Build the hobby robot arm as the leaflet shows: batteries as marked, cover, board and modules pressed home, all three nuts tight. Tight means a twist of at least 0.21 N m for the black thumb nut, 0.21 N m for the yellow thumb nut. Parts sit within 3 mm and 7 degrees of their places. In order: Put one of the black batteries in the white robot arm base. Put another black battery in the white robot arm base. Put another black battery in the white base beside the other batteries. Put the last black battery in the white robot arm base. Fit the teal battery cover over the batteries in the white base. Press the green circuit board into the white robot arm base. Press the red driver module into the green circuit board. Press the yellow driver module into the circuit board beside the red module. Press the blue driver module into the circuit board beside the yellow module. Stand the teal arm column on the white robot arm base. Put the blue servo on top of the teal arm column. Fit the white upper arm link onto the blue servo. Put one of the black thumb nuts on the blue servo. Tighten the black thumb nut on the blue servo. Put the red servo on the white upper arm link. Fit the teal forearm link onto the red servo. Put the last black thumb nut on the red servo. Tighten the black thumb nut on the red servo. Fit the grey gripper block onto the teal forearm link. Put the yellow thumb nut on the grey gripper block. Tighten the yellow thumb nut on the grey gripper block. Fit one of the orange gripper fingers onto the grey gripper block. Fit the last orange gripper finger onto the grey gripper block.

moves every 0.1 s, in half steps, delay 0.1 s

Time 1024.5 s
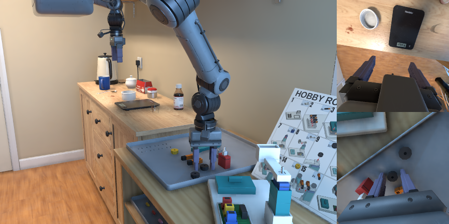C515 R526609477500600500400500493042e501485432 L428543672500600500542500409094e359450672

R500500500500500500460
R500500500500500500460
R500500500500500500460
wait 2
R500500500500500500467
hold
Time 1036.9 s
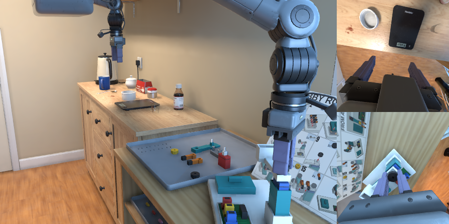C515 R558571397501600500433500426027e496465417 L428543672500600500542500409094e359450672

R498500500500608502500
R500500502500608502500
R499500502500608500500
R498500500502608500500
R500500500502608500500
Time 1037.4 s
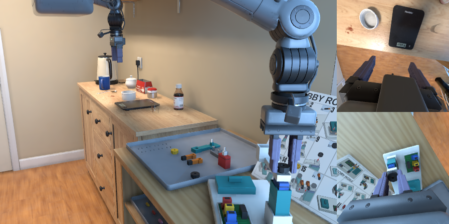C515 R557571397501600499402501520027e495466417 L428543672500600500542500409094e359450671

R500500502502608500500
R500500502500608500500
R500500502502606500500
R500500500502606500500
R500500500502608500500
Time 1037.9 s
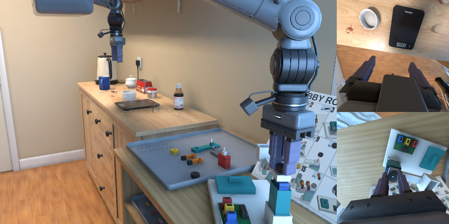C515 R557571397500600499466501594027e495469418 L428543672500600500542500409094e359450672

R500500502500608500500
R500500502500608500500
R500500500501608498500
R500500500501608498500e499502496
R502500500500606500500
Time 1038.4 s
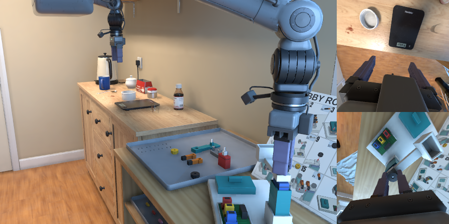C515 R557572397500600500564500577027e494472418 L428543672500600500542500409094e359450672

R502500500500600500500
R500500500500562500500
hold
hold
R500500500500500498500
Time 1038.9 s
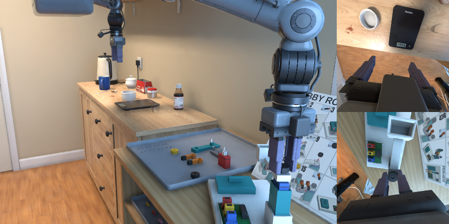C515 R557572397499600500596501529026e495473419 L428543672500600500542500409094e359450672

hold
R500500500500500500500
hold
hold
R500500500500500500510
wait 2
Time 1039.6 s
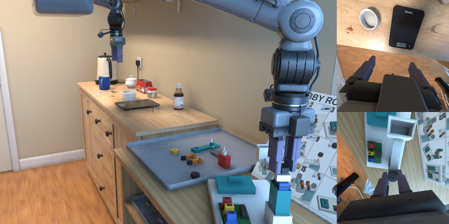C515 R557572397500600500596501529026e494473419 L428543672500600500542500409094e359450672

hold
R500500500500492500500
R500500500500454500500
R502498500500414500500
R500500500500396500500
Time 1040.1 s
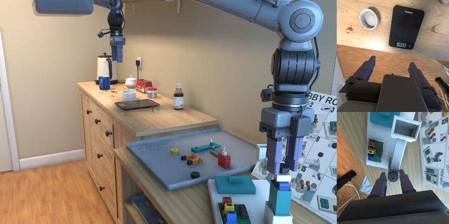C515 R557572397500600500590501543036e494472419 L428543672500600500542500409094e359450672

R500500500500394500500
R500500500500392500500
R500500498500392500500
R500500500500392500500
R500500500500392500500
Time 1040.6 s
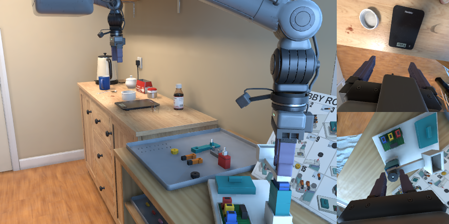C515 R557571397500600500511500599036e494470418 L428543672500600500542500409094e359450672

R500500502500392500500
R500500500498394500500
R500500500498394500500e506486499
R500500500500392500500
R502498500500392500500
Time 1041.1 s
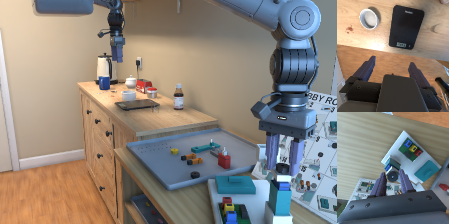C515 R557572397500600500420500560036e495467418 L428543672500600500542500409094e359450672

R500500498500394500500
R500500502500394500500
R500500500500392500500
R500500500500392500500
R500500500500392500500
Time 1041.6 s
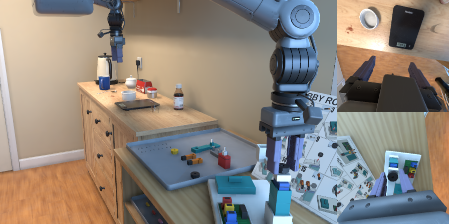C515 R557571397500600500407500463036e496466418 L428543672500600500542500409094e359450672

R500500500500392500500
R500500502500392500500
R500500502500392500500
R500500498500392500500
R500500498500394500500
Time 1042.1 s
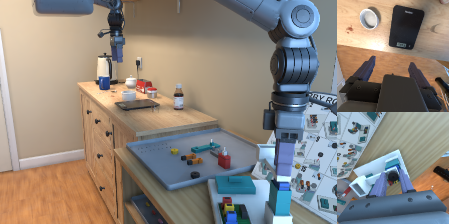C515 R557571397500600501485500401036e496464418 L428543672500600500542500409094e359450672

R500500500500394500500
R500500500500392500500
R500500500500392500500e502488501
R500500500500392500500
R500500500500400500463
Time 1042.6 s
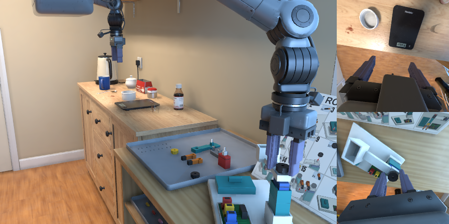C515 R557572397499600500577501436036e497462418 L428543672500600500542500409094e359450672

R500500500500438500500
hold
hold
hold
hold
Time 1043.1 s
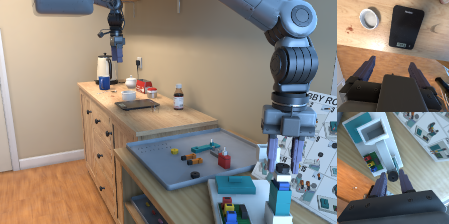C515 R557571397499600500598500479028e498461419 L428543672500600500542500409094e359450672

R500500500500508500500
R500500500500546500500
R500500500500586500500
R500500500500604500500
R500500500500608500500
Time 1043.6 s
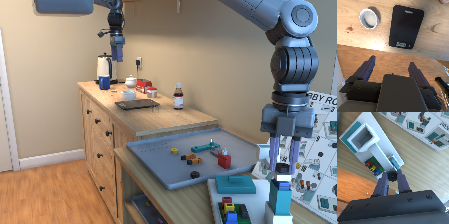C515 R557571397499600500585501447026e497462419 L428543672500600500542500409094e359450672

R500500500500608500500
R500500500500608500500
R500500500500606500500
R500500500500606500500
R500500500500608500500
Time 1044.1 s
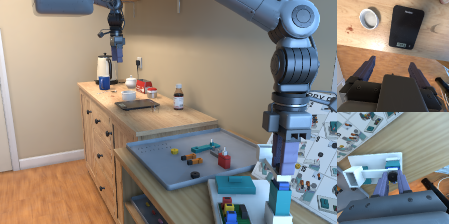C515 R558572397500600500499500400026e497464418 L428543672500600500542500409094e359450672

R498500500500608500500e497498497
R498500500500608500500
R500500500500608500500
R500500500500608500500
R500500500500608500500
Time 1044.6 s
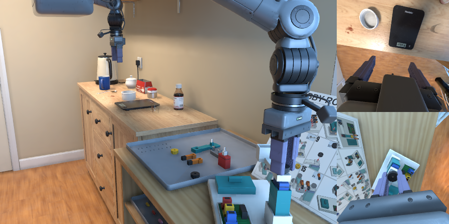C515 R558572397500600500414500450026e496465418 L428543672500600500542500409094e359450672

R500500500502608500500
R500500500502608500500
R500500502500608500500
R500500502500608500500
R500500500502608500500
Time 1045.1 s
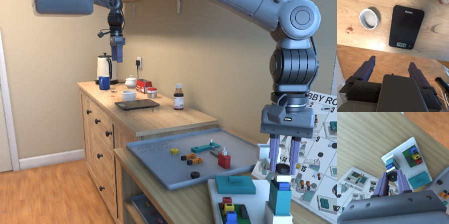C515 R557572397500600499413501549026e495467417 L428543672500600500542500409094e359450672

R500500500502608500500
R500500502500606500500
R500500502500606500500
R500500500502608500500
R500500500501608498500e500502498
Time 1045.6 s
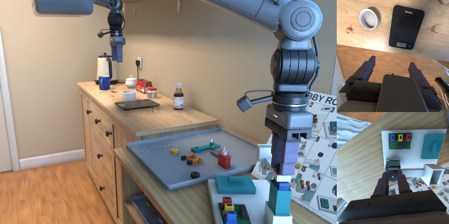C515 R557572397500600499496501600026e495470418 L428543672500600500542500409094e359450672

R500500500500608498500
R500500500500608500500
R500500500502608500500
R500500500502600500500
R500500500500562500500
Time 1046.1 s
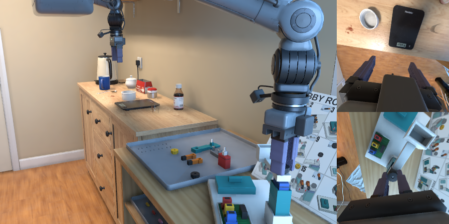C515 R557572397499600500584501554026e495472419 L428543672500600500542500409094e359450672

hold
hold
hold
R500500500500500500510
hold
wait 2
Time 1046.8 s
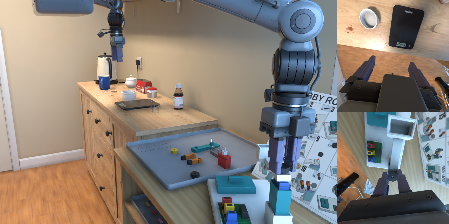C515 R557572397499600500596501529026e495473419 L428543672500600500542500409094e359450672

hold
hold
R500500500500476500500
R500500500500432500500
R500500500500402500500
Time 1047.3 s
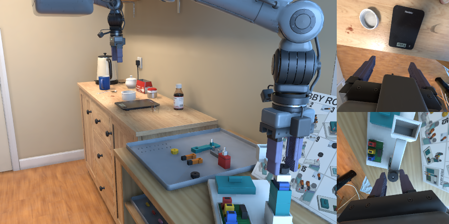C515 R557572397499600500590501543036e495473419 L428543672500600500542500409094e359450672

R500500500500394500500
R500500500500392500500
R500500500500392500500
R500500500500392500500
R500498500500392500500
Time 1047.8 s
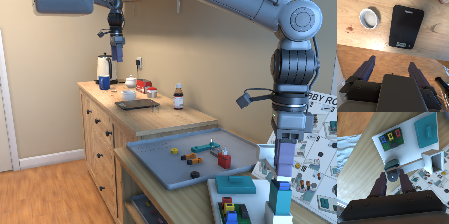C515 R557572397500600500511500599036e494471418 L428543672500600500542500409094e359450672

R500500500500394500500
R500500500500392500500
R500500500500392500500e504486499
R502500500500392500500
R502500500500394500500
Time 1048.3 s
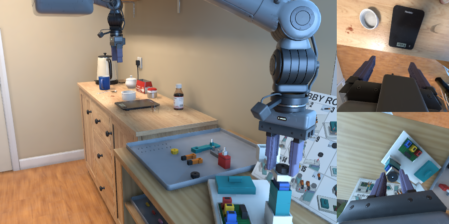C515 R557572397500600500420500560036e495468418 L428543672500600500542500409094e359449672

R500500500500394500500
R498500500500392500500
R500500500500392500500
R500500500500392498500
R500500500500392498500
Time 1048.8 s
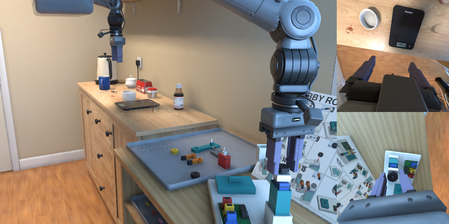C515 R557572397500600501407500462036e496466418 L428543672500600500542500409094e359450672

R500500498498394500500
R502500501500392500500
R500500502500392500500
R498500500500392500500
R500500500500392500500
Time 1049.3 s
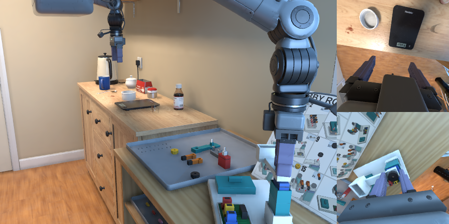C515 R557572397500600500485500401036e496464418 L428543672500600500542500409094e359450672

R502500500500394500500
R500500500500394500500
R500500498500392500500e507486502
R500500498500392500500
R500498502500392500500
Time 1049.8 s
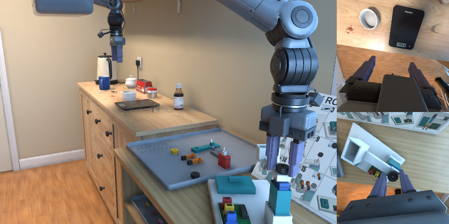C515 R557572397500600500577500436036e497462419 L428543672500600500542500409094e359450672

R498500500500418500464
R500500498500462500500
hold
hold
R500500502500500500500
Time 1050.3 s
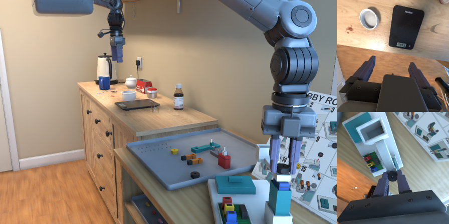C515 R557572397500600500598501479025e498461419 L428543672500600500542500409094e359450672

hold
R500500500500526500500
R500500500500570500500
R500500500500598500500
R500500500500606500500
R500500500500608500500
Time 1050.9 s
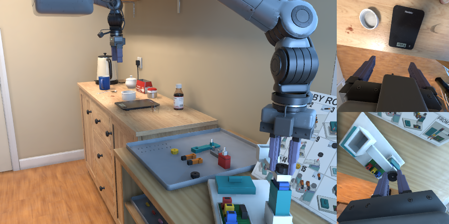C515 R557572397499600500579501439025e498462419 L428543672500600500542500409094e359450672

R500500500500608500500
R500500500500608500500
R500500500500608500500
R500500500500608500500
R500500500500606500500
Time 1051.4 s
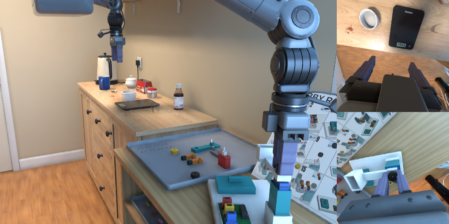C515 R557572397500600500488500401025e497464418 L428543672500600500542500409094e359450672

R500500500500606500500
R500500500500608500500
R500500500500608500500
R500500500500608500500
R500500500500608500500e500500500
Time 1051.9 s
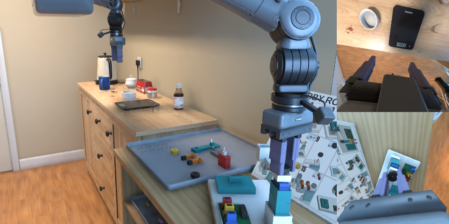C515 R558572397500600500409500459025e496466418 L428543672500600500542500409094e359450672

R500500500500608500500
R500500500502608500500
R498500500502608500500
R500500500500608500500
R500500502500608500500
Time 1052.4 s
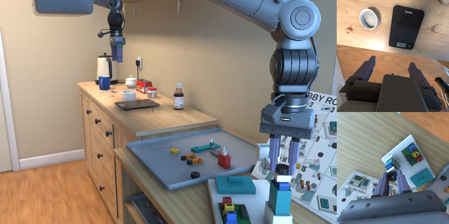C515 R557572397501600500418501557025e495468418 L428543672500600500542500409094e359450672

R500500502500608500500
R500500500502606500500
R500500500502606500500
R500500500500608500500
R500500500500608500500
